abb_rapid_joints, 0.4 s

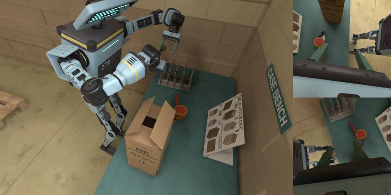R joints 107 30 -78 98 111 -72 -19, 436 -3 472, -1 57 -82, 100 0 -1, 60. L joints 110 62 -79 108 124 -81 -41, 404 217 478, -1 -57 -82, -100 1 0, 80. Torso joints 510. Base. Camera 725 -762 1070, -29 63 -72, 89 45 4
T_ROB_R: MoveAbsJ [107.3,29.5,-77.9,98.2,111.3,-72.0,-19.5], vmax, fine, tool0;
T_ROB_R: g_MoveTo 59.6;
T_ROB_L: MoveAbsJ [110.2,62.0,-79.5,107.8,124.4,-81.4,-40.7], vmax, fine, tool0;
T_ROB_L: g_MoveTo 80.1;
Set_torso [510.1];
Set_base [0.0,0.0,0.0];

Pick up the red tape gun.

Set_base [-13.8,70.3,-1.5];
